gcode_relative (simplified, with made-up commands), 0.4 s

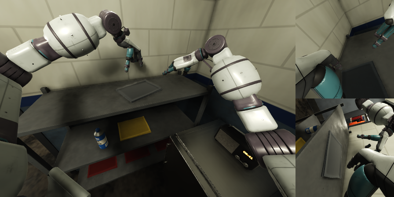R 774 146 1345, 56 40 -73, -51 85 8, 85, tips 21 -14 152, 22 130 153, 9 55 95. L 667 389 1387, -1 -1 -100, -99 17 1, 85, tips 21 14 152, 22 -129 153, 8 -54 93. Head 25 33. Camera 118 38 1563, 76 35 -54, 42 -91 0

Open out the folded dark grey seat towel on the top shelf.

T1 G91 G1 X0.0 Y0.0 Z0.0 A0.0 B0.0 C0.0 S77.7
T1 M100 (thumb) -0.1 6.8 0.6
T1 M100 (index) -0.3 -8.1 1.9
T1 M100 (middle) -0.1 -0.3 -1.1
T2 G91 G1 X2.4 Y-0.1 Z-11.2
